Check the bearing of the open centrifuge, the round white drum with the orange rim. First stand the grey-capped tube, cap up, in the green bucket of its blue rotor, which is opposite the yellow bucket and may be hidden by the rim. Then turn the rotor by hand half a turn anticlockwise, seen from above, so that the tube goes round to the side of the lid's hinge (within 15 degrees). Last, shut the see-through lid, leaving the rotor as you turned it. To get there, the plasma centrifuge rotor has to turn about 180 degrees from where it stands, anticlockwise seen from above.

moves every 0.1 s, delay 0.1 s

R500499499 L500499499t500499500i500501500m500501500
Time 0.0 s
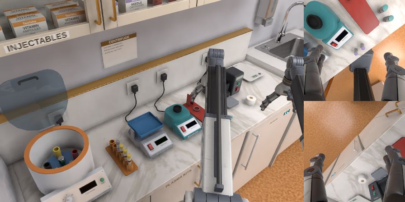C539 R654691481501600501401500516126t500425646i512574647m488574647e649636457 L570689494500600500599500484126t500575645i512426647m488426647e565634470

L491499495500505500500t500491500i500509500m500509500
L476499490500512500500t500488500i500512500m500512500
L460498484500518500500t500489500i500511500m500511500
L452498480500519500500t500491500i500511500m500511500
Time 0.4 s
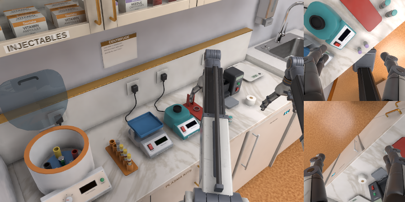C539 R654691481500600501401500516126t500425646i512574647m488574647e649636457 L564689492500600500596500474113t500566646i512436647m488436647e562634468

L452498480500523500500t500493500i500511500m500511500
L457499482500528500500t500494500i500511500m500511500
L459499483500532500500t500494500i500511500m500511500
L457498482500534500500t500494500i500511500m500511500
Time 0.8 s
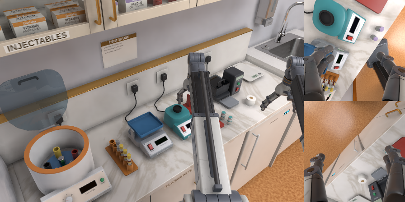C539 R654691481500600501401500516126t500425646i512574647m488574647e649636457 L547689486500600500585500447094t500558646i512447647m488447647e546634461

L452498480500534500500t500493500i500511500m500511500
L448498479500534501500t500492500i500511500m500511500
L446499478500533501500t500491500i500512500m500512500
L446499478500533500500t500491500i500512500m500512500
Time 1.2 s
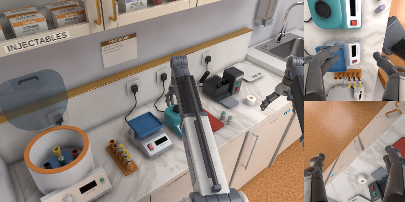C539 R654691481500600501401500516126t500425646i512574647m488574647e649636457 L526689477500600500546500411071t500549646i512461647m488461647e531635454

L447499478500534500500t500491500i500505500m500505500
L447499478500534500500t500491500i500505500m500505500
L447499478500533501500t500489500
L446498478500532501500t500498499i500504499m500504499
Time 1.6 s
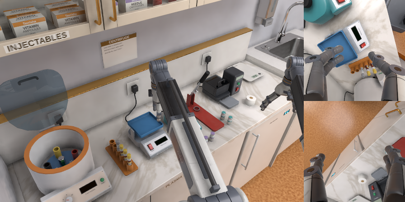C539 R654691481500600501401500516126t500425646i512574647m488574647e649636457 L504689469501600500502500400052t500538646i512469647m488469647e513635446

L446498479500532501500t500490498i500510498m500510498
L447499479500532500500t500498499i500502499m500502499
L449500479500533500500t500490498i500505499m500505499
L451501479500534501500t500499501i500496501m500496501
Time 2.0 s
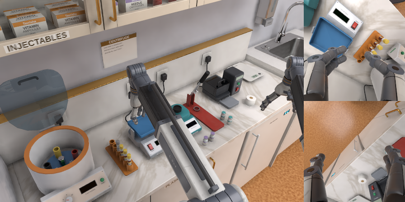C539 R654691481500600501401500516126t500425646i512574647m488574647e649636457 L482689460501600500459501409039t500531645i512475646m488475646e495635439

L457503482500534501500i500496501
L464506485500533501500m500496501
L469513487500525501500
L471522487500513501500
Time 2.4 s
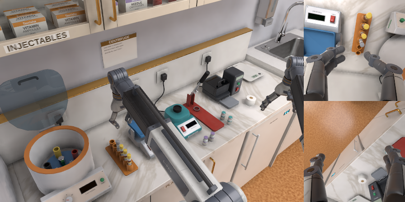C539 R654691481501600501401500516126t500425646i512574647m488574647e649636457 L466692454500600500422500437041t500530646i512472647m488472647e480636434

L478527490
L487527494
L495519497
L499508498
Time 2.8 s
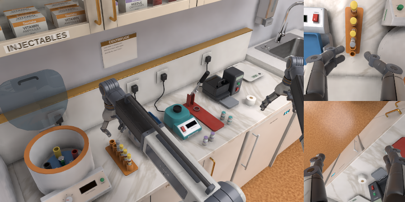C539 R653691481501600501401500516126t500425646i512574647m488574647e649636457 L458703451500600500418500442042t500530646i512471647m488472647e473645431

hold
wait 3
L501498499
L501497498
hold
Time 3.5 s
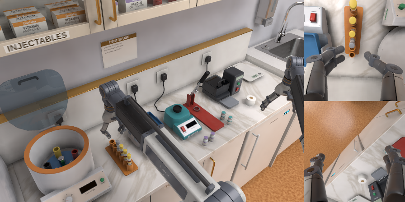C539 R653691481501600501401500516126t500425646i512574647m488574647e649636457 L458704451500600500419500442042t500530646i512471647m488472647e473647431

hold
hold
L502510500t500499500
L504521501t500495499i500503499m500503499
